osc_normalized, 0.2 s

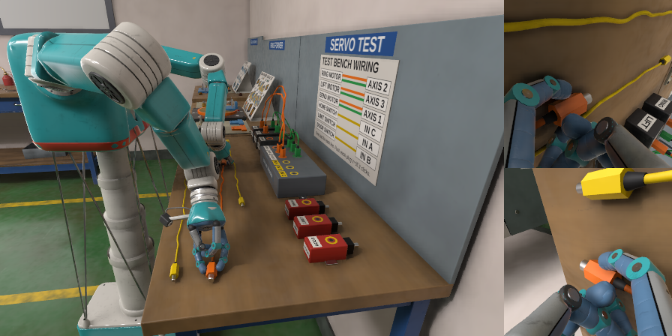R 366 -485 847, 10 -70 -70, 76 51 -40, 0, tips 0 26 79, 22 0 125, 0 22 125, 16 0 91. L 370 115 848, 9 71 -70, -77 49 40, 0, tips 0 -26 79, 29 0 123, 0 -28 124, 15 0 92. Base. Camera 426 -950 1256, 5 92 -39, 100 -5 0

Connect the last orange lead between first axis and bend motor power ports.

[0.000, 0.000, 0.000, 0.000, 0.000, 0.000, 1.00, 0.000, 0.000, 0.000, -0.021, 0.000, -0.004, 0.000, -0.015, -0.001, 0.000, 0.000, 0.000, -0.001, 0.000, -0.003, 0.000, 0.000, 0.000, 1.00, 0.000, 0.000, 0.000, -0.008, 0.000, 0.005, 0.000, 0.000, 0.000, 0.000, 0.000, 0.000, 0.000, 0.000, 0.000]
